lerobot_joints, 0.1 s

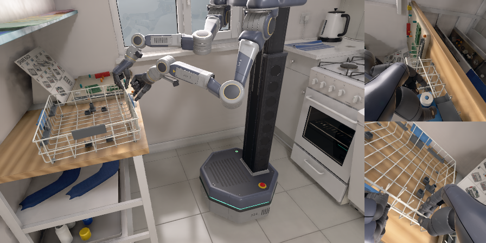R joints -49 75 81 67 -57 -59 -28, 651 -48 932, 0 0 -100, 99 13 0, 0, tips 15 40 124, 24 52 126, 7 51 125, -10 43 56, -22 42 51. L joints 34 45 -68 90 42 -50 -58, 602 49 913, 69 9 -72, -13 99 0, 28, tips 15 -17 124, 15 -76 126, 6 -43 74, -10 -41 66, -21 -40 59. Torso joints 580. Base. Camera 596 1062 1328, -18 -85 -50, -97 24 -6
{"right_j1.pos": -49.5, "right_j2.pos": 75.5, "right_j3.pos": 80.8, "right_j4.pos": 67.2, "right_j5.pos": -56.7, "right_j6.pos": -58.8, "right_j7.pos": -27.8, "right_grip.pos": 0, "right_thumb_x.pos": 15.3, "right_thumb_y.pos": 40.3, "right_thumb_z.pos": 123.6, "right_index_x.pos": 24.2, "right_index_y.pos": 51.6, "right_index_z.pos": 125.8, "right_middle_x.pos": 7.0, "right_middle_y.pos": 50.6, "right_middle_z.pos": 125.3, "right_ring_x.pos": -10.4, "right_ring_y.pos": 43.1, "right_ring_z.pos": 55.7, "right_little_x.pos": -22.0, "right_little_y.pos": 42.1, "right_little_z.pos": 51.0, "left_j1.pos": 33.5, "left_j2.pos": 44.8, "left_j3.pos": -68.1, "left_j4.pos": 89.6, "left_j5.pos": 42.2, "left_j6.pos": -49.7, "left_j7.pos": -57.9, "left_grip.pos": 29, "left_thumb_x.pos": 14.6, "left_thumb_y.pos": -16.7, "left_thumb_z.pos": 124.2, "left_index_x.pos": 15.1, "left_index_y.pos": -76.3, "left_index_z.pos": 125.6, "left_middle_x.pos": 6.1, "left_middle_y.pos": -43.4, "left_middle_z.pos": 74.2, "left_ring_x.pos": -10.2, "left_ring_y.pos": -40.7, "left_ring_z.pos": 66.0, "left_little_x.pos": -21.1, "left_little_y.pos": -39.6, "left_little_z.pos": 59.3, "t1.pos": 580.0, "forward.pos": 0.0, "left.pos": 0.0, "turn_left.pos": 0.0}

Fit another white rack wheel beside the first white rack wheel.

{"right_j1.pos": -49.6, "right_j2.pos": 75.6, "right_j3.pos": 80.8, "right_j4.pos": 67.5, "right_j5.pos": -56.7, "right_j6.pos": -59.0, "right_j7.pos": -28.0, "right_grip.pos": 0, "right_thumb_x.pos": 15.5, "right_thumb_y.pos": 50.1, "right_thumb_z.pos": 120.1, "right_index_x.pos": 21.4, "right_index_y.pos": 42.1, "right_index_z.pos": 122.1, "right_middle_x.pos": 5.7, "right_middle_y.pos": 45.1, "right_middle_z.pos": 122.0, "right_ring_x.pos": -10.6, "right_ring_y.pos": 43.4, "right_ring_z.pos": 55.4, "right_little_x.pos": -21.4, "right_little_y.pos": 41.3, "right_little_z.pos": 50.7, "left_j1.pos": 36.7, "left_j2.pos": 42.8, "left_j3.pos": -69.3, "left_j4.pos": 93.1, "left_j5.pos": 41.4, "left_j6.pos": -51.1, "left_j7.pos": -58.2, "left_grip.pos": 28, "left_thumb_x.pos": 15.0, "left_thumb_y.pos": -17.0, "left_thumb_z.pos": 123.8, "left_index_x.pos": 14.8, "left_index_y.pos": -75.9, "left_index_z.pos": 124.8, "left_middle_x.pos": 6.0, "left_middle_y.pos": -43.5, "left_middle_z.pos": 74.8, "left_ring_x.pos": -10.3, "left_ring_y.pos": -40.8, "left_ring_z.pos": 65.7, "left_little_x.pos": -21.0, "left_little_y.pos": -39.6, "left_little_z.pos": 59.4, "t1.pos": 580.2, "forward.pos": -0.2, "left.pos": 0.0, "turn_left.pos": 0.0}
